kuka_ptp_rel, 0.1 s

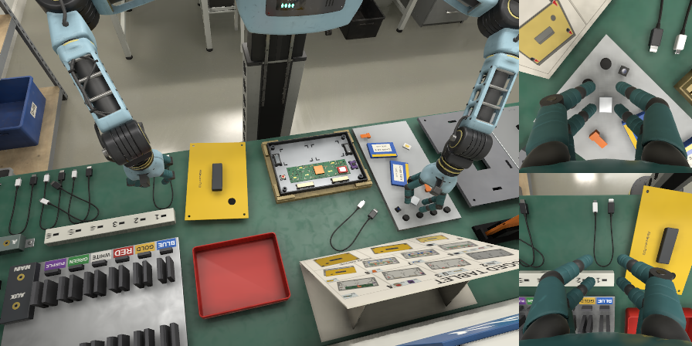R joints 73 80 -95 101 88 -83 -70, 362 -422 941, -25 -1 -97, -2 100 0, 31, tips 19 -24 131, 19 24 131, -19 24 131, -19 -24 131. L joints 75 54 -112 83 -90 41 -108, 511 286 844, 18 -19 -97, -74 -67 0, 26, tips 19 21 131, 19 -21 131, -19 -21 131, -19 21 131. Torso joints 800. Base. Camera 797 -270 1631, -49 14 -86, 20 98 5

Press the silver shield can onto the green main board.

L: PTP_REL {A1 -0.19, A2 -0.26, A3 0.12, A4 -0.54, A5 0.46, A6 0.12, A7 -0.57}
L: GRIP(26.6)
